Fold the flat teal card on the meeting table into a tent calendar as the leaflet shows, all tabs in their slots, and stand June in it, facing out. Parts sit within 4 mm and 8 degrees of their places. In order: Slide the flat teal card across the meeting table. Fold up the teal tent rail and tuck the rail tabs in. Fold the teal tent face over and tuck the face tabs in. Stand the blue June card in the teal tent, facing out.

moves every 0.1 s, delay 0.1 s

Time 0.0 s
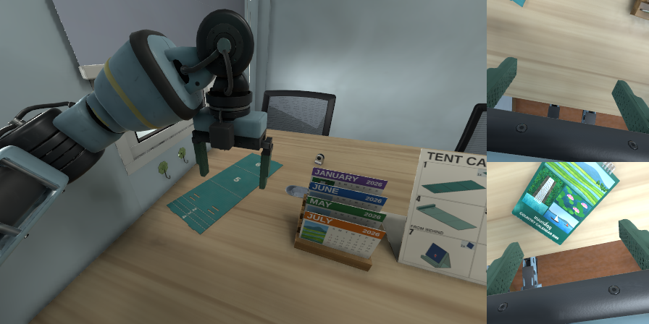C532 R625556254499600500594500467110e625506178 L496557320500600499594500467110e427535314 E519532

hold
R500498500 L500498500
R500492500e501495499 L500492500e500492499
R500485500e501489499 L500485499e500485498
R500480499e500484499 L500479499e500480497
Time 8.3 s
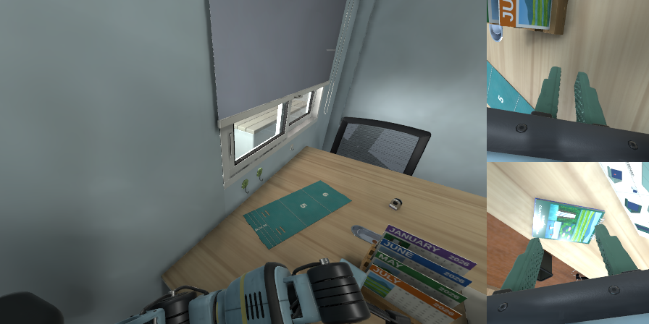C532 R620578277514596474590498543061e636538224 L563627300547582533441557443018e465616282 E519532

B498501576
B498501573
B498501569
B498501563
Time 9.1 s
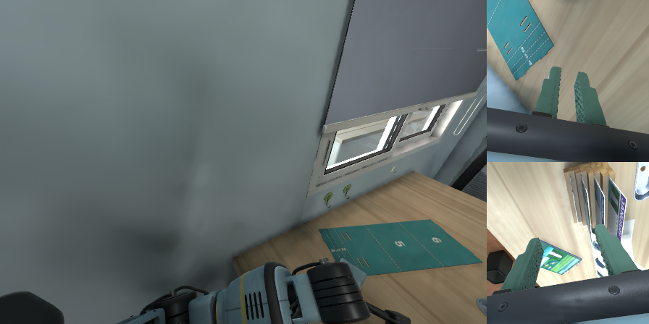C532 R620578277514596474590498543061e637538221 L563627300547582533441557443018e467616283 E519532

B499500518
B500500508
hold
hold
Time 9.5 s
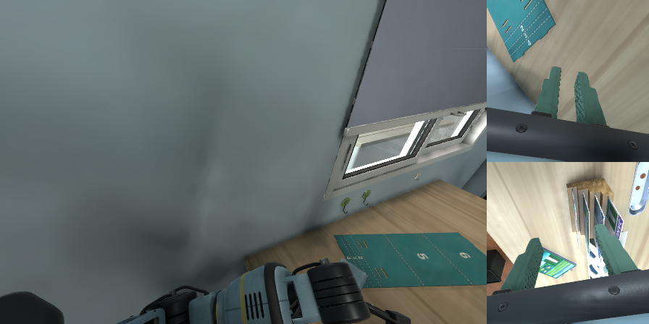C532 R620578277514596474590498543061e637538219 L563627300547582533441557443018e468616283 E519532

hold
hold
E499501
E484507
E457519
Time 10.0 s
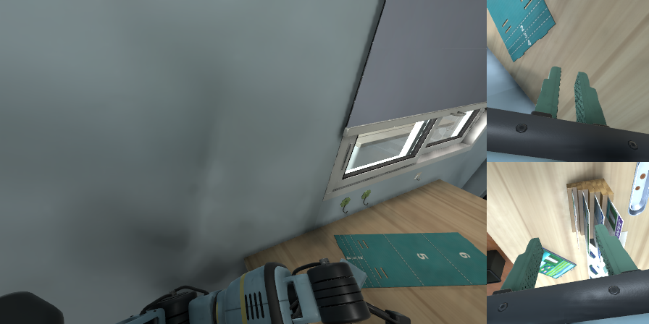C532 R620578278514596474590498544061e637538220 L563627301547582533441557443018e467616283 E518532

E431531
E421535
E434529
hold
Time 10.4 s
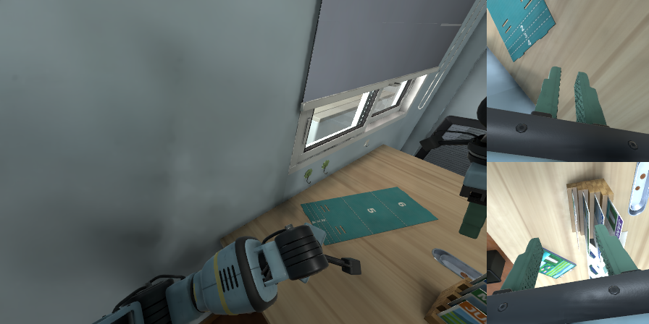C539 R601575309521596479575498566061e634535258 L540624315536582545459557429018e454613273 E503539

hold
hold
hold
hold
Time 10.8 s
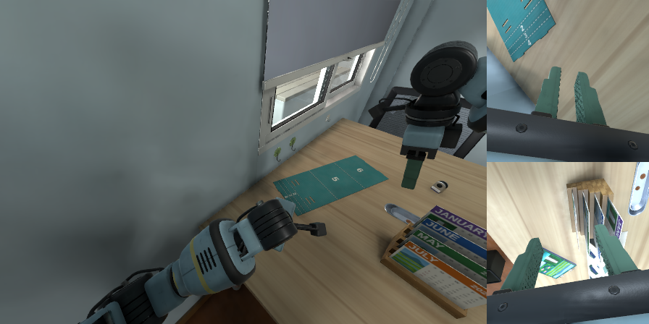C541 R593575319523596481568498573061e630534271 L532623319531582548466557425018e450612268 E497541

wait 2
R496509509503497500500e498496502 L497502500497501500500
R492519520507494499500e495491505 L495505499494503499500
R489529531511492498500e492494508 L491508499491504498500
R486536539514489499500e490504513 L489509499489505498500
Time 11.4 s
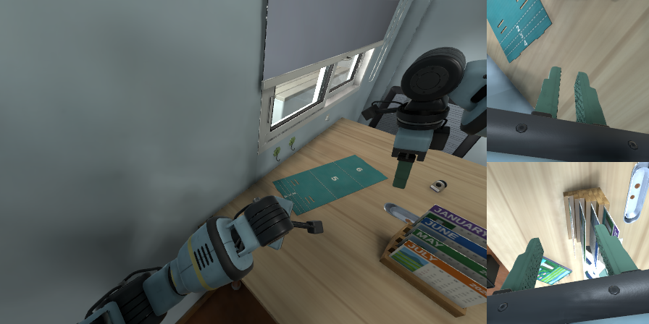C541 R591580324524596490564492577061e628532273 L530624319534584542464553423018e447612268 E497541

R484541542515488499500 L488510498488506498500
R484542542516488498500 L488511498488506499500
R484539543517488498500 L488509499488505499500
R483540543516488499500 L488509498487505498500
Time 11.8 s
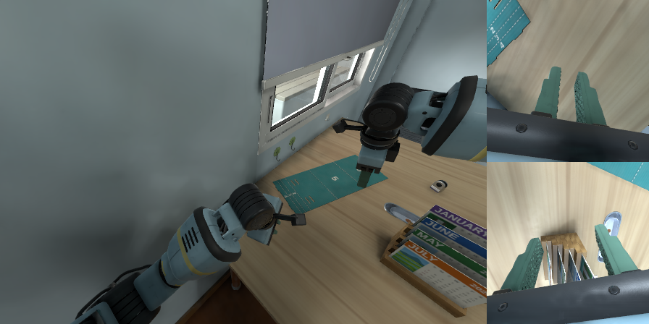C541 R584598343527595516549472583061e623538280 L525629318538589523458539418018e444612269 E497541

R483540543516488499500 L488509498487506498500
R483540543516488499500 L488509498488506498500
R483539542516488499500 L488509498488506498500
R482539542517487499500 L488509498488505498500
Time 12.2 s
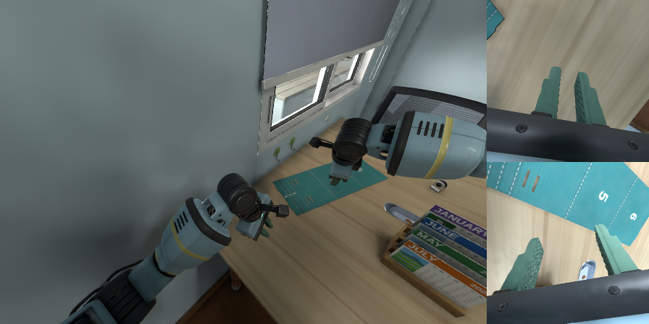C541 R577615362523588542533453582061e616548287 L520633317542591502452524416018e442611270 E497541

R482539542517487498500 L488508498488505499500
R483538540516488498500e477527513 L488508498488506499500
R486531532513491499500 L490507499490505498500
R490521523509493500500 L493505499493503499500
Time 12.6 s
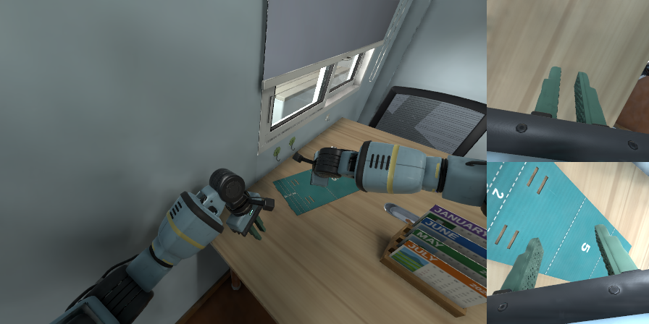C541 R569632379516575564516434573061e607559292 L514637316543588482445510417018e441610271 E497541

R495512511505496500500
L499500500499500500500
hold
L500500500
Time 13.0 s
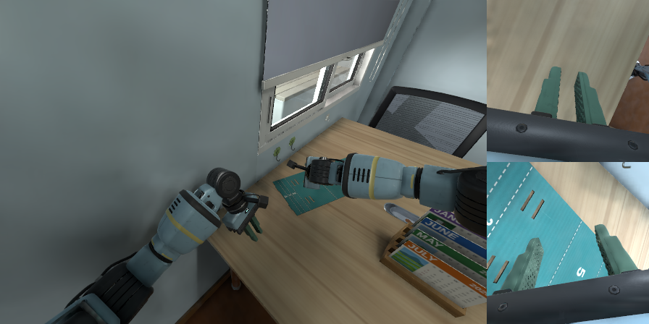C541 R567636384513571570513429570061e605562293 L513638316544587477444506417018e441610272 E497541

hold
R500500501
R500509501
R498525501
R498531500
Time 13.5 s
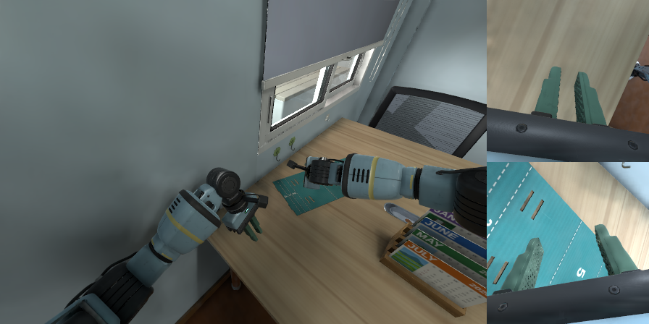C541 R567639384513571570513429569061e603566293 L513638316544587477444507417018e441610272 E497541

R498524500
R500516500
R500512500
R498509498
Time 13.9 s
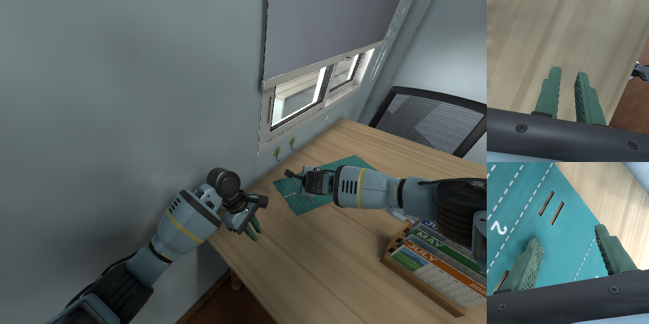C541 R567649384513571570513429569060e600571293 L513637316544587477444507417018e441610272 E497541

R494508493
R488507486e501500500
R481507477
R478507472
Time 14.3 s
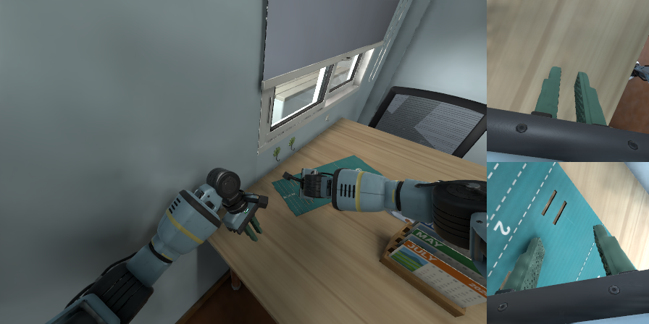C541 R564649381514570570513428569058e601570293 L513638316544587477444506417018e441610272 E497541

R478508472
R479508472
R479507470
R480507468e499504499
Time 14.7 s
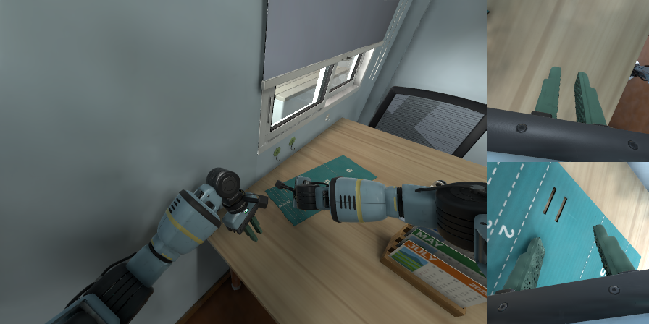C541 R555649370513570570512428569057e602571293 L513637316544587477444507417018e441610272 E497541

R501501502500500500500
R501501502
hold
R501502500500500500497
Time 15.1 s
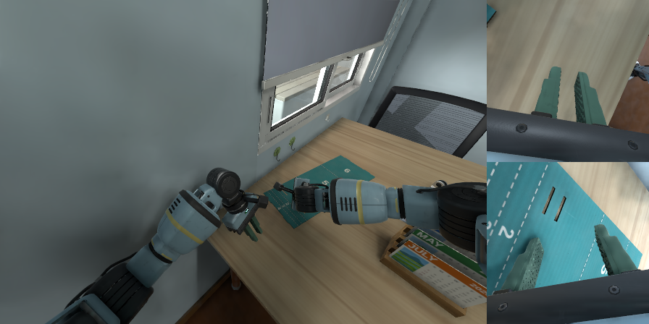C541 R555648370513570570513428569060e602571292 L513637316544587477444507417018e441610272 E497541

hold
R500503501
R500504501499500500500
R500505499
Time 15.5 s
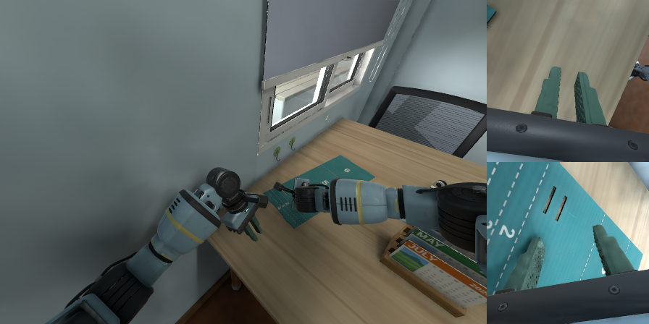C541 R555649370513570570512429569056e602571292 L513637316544587477444507417018e441610272 E497541

R500505495
R501505489
R501505481
R501505475
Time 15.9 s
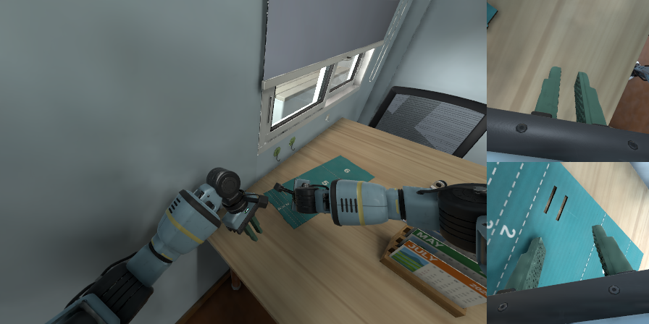C541 R555649368513570570513429569055e604572291 L513637316544587477444507417018e441610272 E497541

R501505473
R501505473
R500505474e508500495
R501505474e507500495
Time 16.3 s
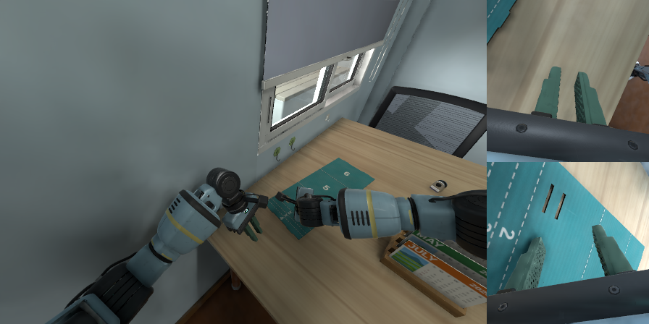C541 R555649357513570571512428568055e609572288 L513637316544587477444506417018e441610272 E497541

R501505474e507501494
R501505473
R501505474
R501505474
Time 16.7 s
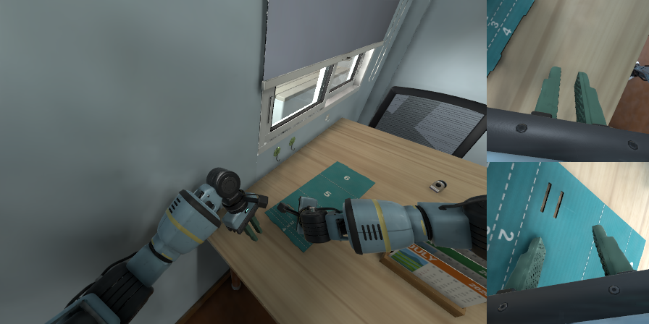C541 R556649347513569571512428568055e612573285 L513638316544587477444507417018e441610272 E497541

R501505473
R501505475
R501505481
R501505488
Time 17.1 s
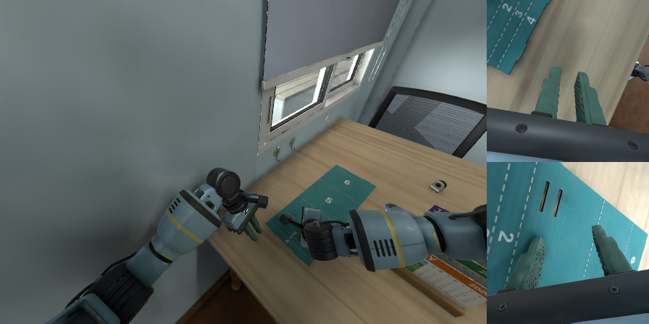C541 R555649338513570571513428569055e615574283 L513638316544587477444507417018e441610272 E497541

R501505493
hold
hold
R498504493498501500505
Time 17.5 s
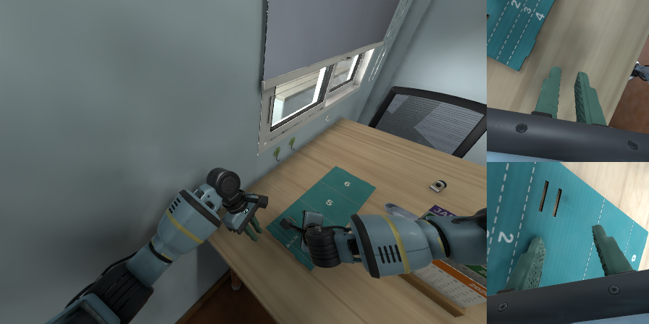C541 R556649336513570571513428569055e615574283 L513638316544587477444507417018e441610272 E497541

R495504488498502500500e495502504
R490504481
R486504476498501500500
R484504474498502501500
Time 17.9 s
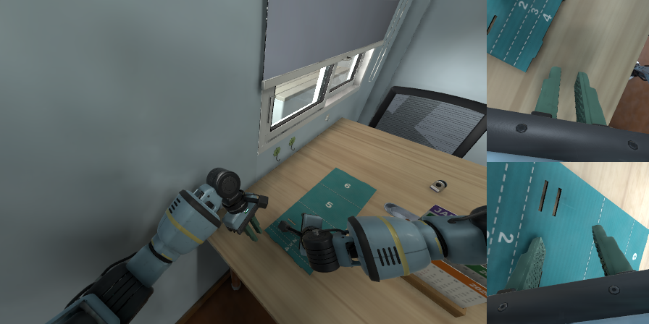C541 R553649331514570570514429569055e613576284 L513637316544587477444506417018e441610272 E497541

R483505473498502501500
R483505474
R483505474498501500500e485511505
R483506474497501500500e484511505
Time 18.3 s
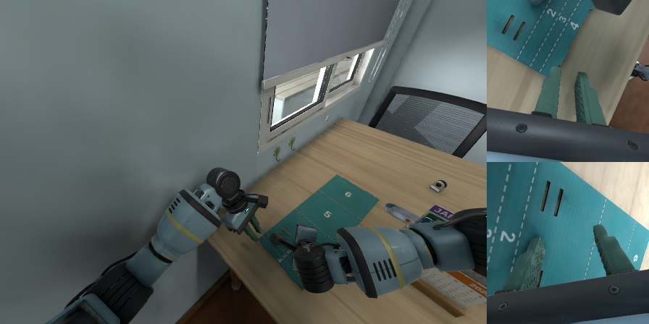C541 R546649320516571569516430569058e607581285 L513637316544587477444507417018e441610272 E497541

R484506473497501501500e485513503
R484505473498502501500
R484505474
R483506474498501501500
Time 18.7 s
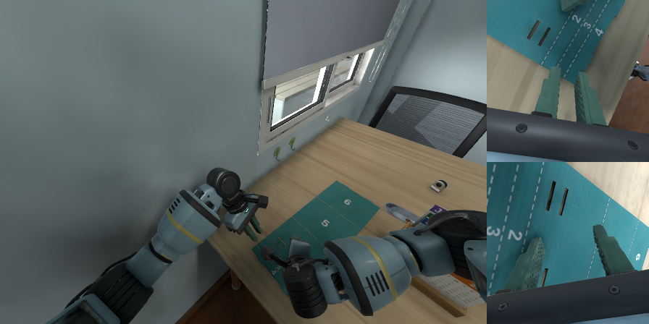C541 R539649310518572567518431570058e601586287 L513637316544587477444506417018e441610272 E497541

R483506474497501501500
R483506474497501501500
R484506475498501501500
R488505479498501501500
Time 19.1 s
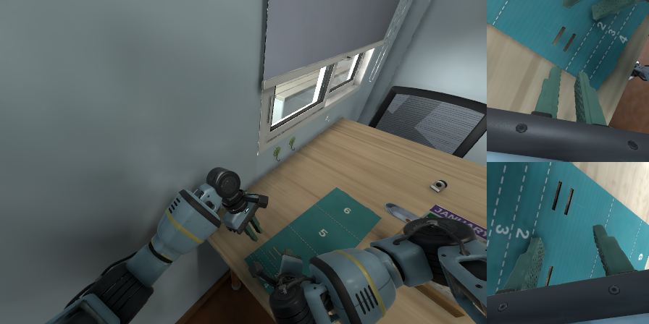C541 R532649300518573566520432570056e593593286 L513637316544587477444507417018e441610272 E497541

R492504485498501500500e488507499
R496500492e493501501
R498496495498501501500
R495496493495506503500
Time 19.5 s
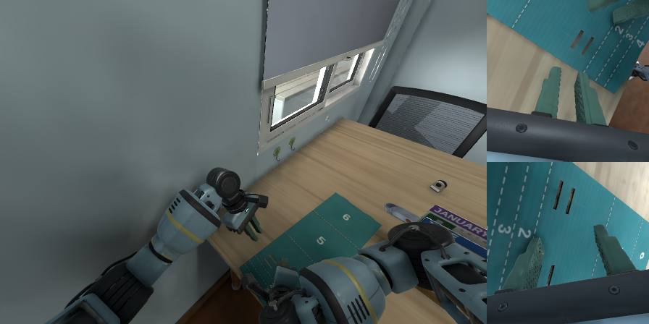C541 R529649295519574564521433571060e590594286 L513637316544587477444506417018e441610272 E497541

R490499488492511505500 L501501500
R487502485490512506500 L505507499498503499500
R487502485490512506500 L510512499495506497500
R488502485490513506500e488510496 L512514499494506496500
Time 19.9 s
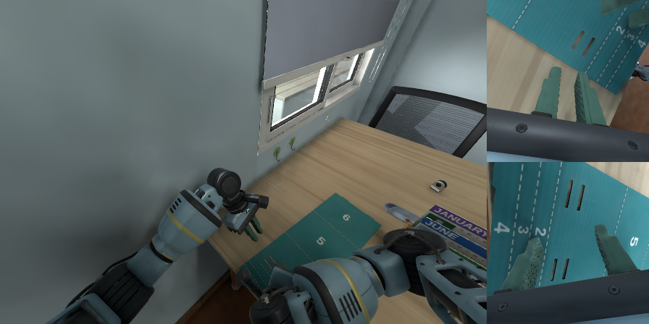C541 R525648290522583551537444574060e586600283 L515639316544586474442505419018e443609273 E497541

R488502485490513505500e487506499 L512515499495506497500
R486501485490513505500e488505499 L512515498495506497500
R486501485490513506500e490504499 L512514499495507496500
R486502485490512506500e491501501 L512515499494507496500
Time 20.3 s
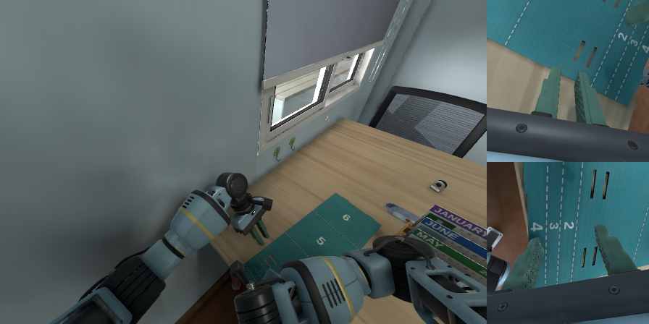C541 R519649283524591533556459572060e581602283 L520646315545581462434502425018e450606275 E497541

R488502486491512506500e492500503 L512513499495506497500
R492500491495508504500e496499502 L507507499
R497500497498502501500 L502503500499501500500
hold
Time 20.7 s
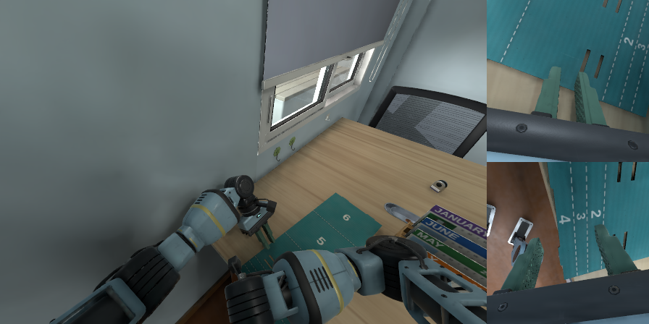C541 R514649278521596521568470567060e578602284 L524650315545577454429500430018e455602277 E497541

hold
R501500500
hold
R500503502500502500500e500498502 L500501499
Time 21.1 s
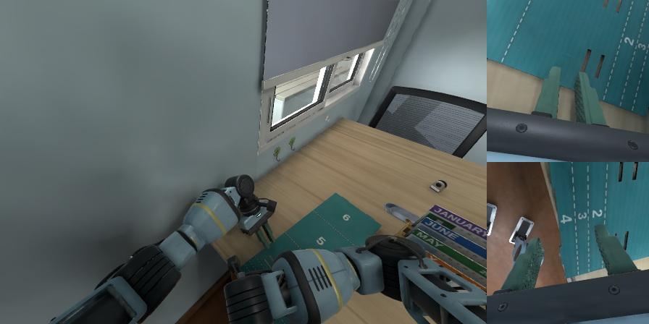C541 R515649278521596521568471567060e578602284 L524650315545577454429500430018e455602277 E497541

R499507506500507500500e499495505 L502502497
R499509508500510500500e497492507 L503503497
R499509508500510500500e497491508 L504503497500501500500
R499511508500508500500e498490508 L503505498
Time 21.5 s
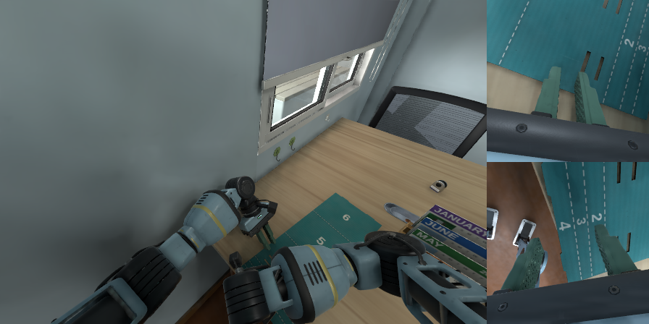C541 R514652281523595518575470559060e577599286 L525651314545577454429500430018e456602277 E497541

R500515507e499490508 L501509499500502500500
R501515505e500493506 L500511500
R501513502e500499502 L500511500500501500500
R500508500 L499508500
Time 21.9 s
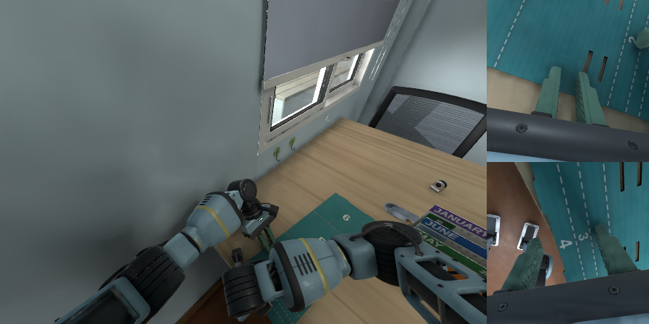C541 R515658283525595517578470556060e576596289 L525654314544576453427500432018e458601277 E497541

R500507499499498501500 L498508499
R499506497499496501500 L495508497500498501500
R499506494499494502500 L492508495500496501500
R498506491498493502500 L487508493500495501500
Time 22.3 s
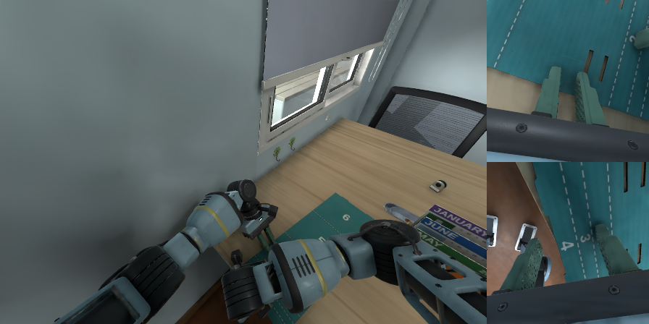C541 R514658283525595520575468558062e575596289 L525654314546576454428501430017e455604276 E497541

R498506489498492501500 L485509491500495502500
R498506488498491501500 L484509490499495502500
R498506489497491502500 L485509490499495502500
R499506490497493502500 L486509491499496502500
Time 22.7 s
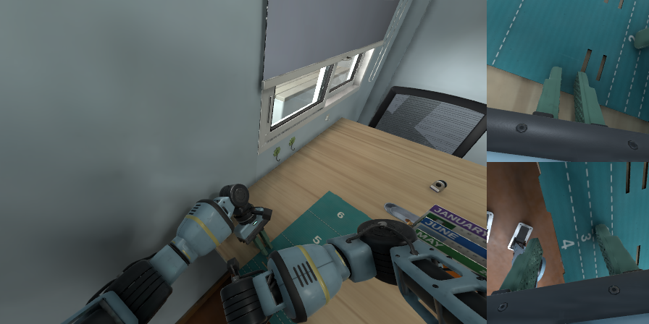C541 R514658280523595523568468566062e575596289 L521654311550576458434502425016e448610271 E497541

R499506492497496502500 L489509493499498503500
R500506494497498502500 L491509495499499503500
hold
R500503497 L496505497
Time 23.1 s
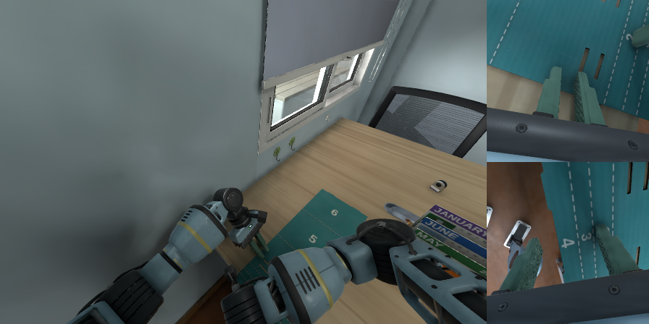C541 R513658278521595524564468570062e575596289 L519654310551576460437501423016e446612269 E497541

R501496499497502501500 L498499499500502502500
R501489500498503501500 L502494503500503502500
R502482503e503487507 L509490509500503501500
R503483503e502482510 L512491512500503500500
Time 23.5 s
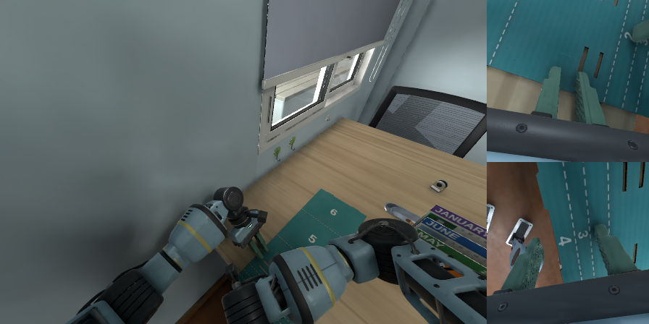C541 R514655278521595522566470569060e576593291 L519652310549576458435500424018e449609271 E497541

R502488502e501484509 L512496513500504500500
R501494501e500490506 L509500510
L505500505500501500500
R500500499
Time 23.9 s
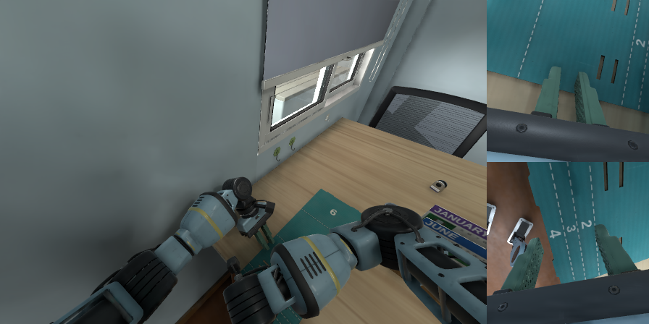C541 R514650279520596522566470569060e576589293 L524651315547576456431500427018e454603276 E497541

hold
R500500500
hold
hold
L500501500
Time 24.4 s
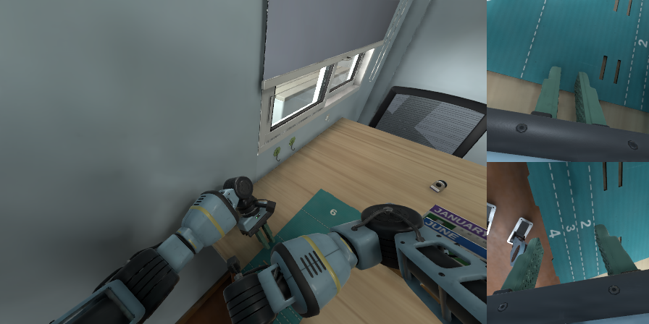C541 R514650279520596521566470569060e576589293 L524651315547576456431500427018e454603276 E497541

hold
L500501500
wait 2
R500508501500503500500 L503507500500504500500
R501516502500506500500 L505514501500506500500
R502518502 L504516501500504500500
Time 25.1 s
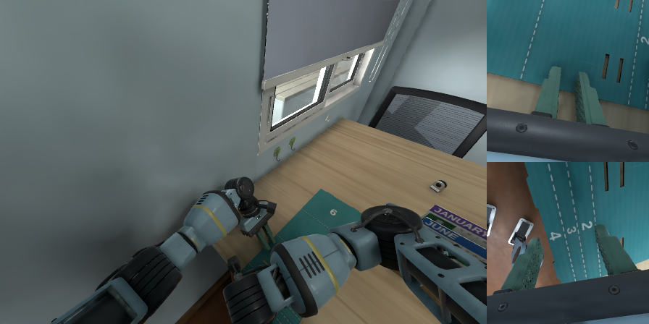C541 R515654279521596520569470566060e576591292 L525654315545576453428500431018e458600278 E497541

R502516503 L501515500
R502513503 L500515499
R503509504
R503505503 L500515499501500502500
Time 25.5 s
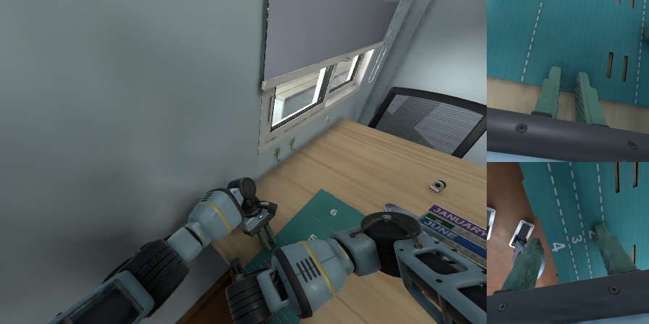C541 R515658281522595521569470566060e577593292 L526654317545576452427501432018e460598280 E497541

R503505503499501500500
hold
R503505503499500501500
hold
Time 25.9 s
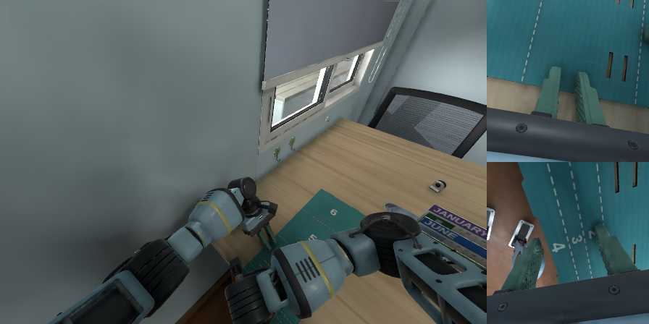C541 R515658281522595521570470565060e577593292 L526654317545576452427501432018e460598280 E497541

hold
R504500504
R506494505
R505490505
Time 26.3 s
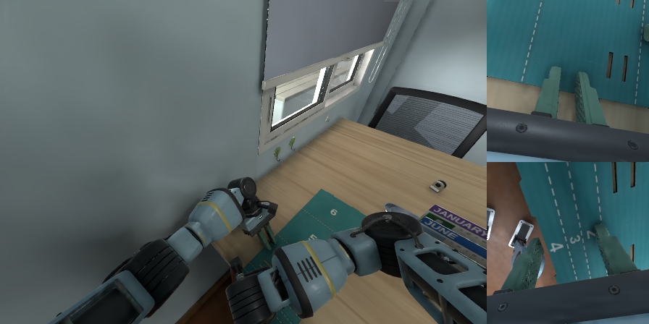C541 R517657281522595520570470565060e578592292 L526654316545576452427500432018e460598279 E497541

R502487503498500502500
R502487504497500503500
R503487505497500503500e511489504
R506486507497500503500
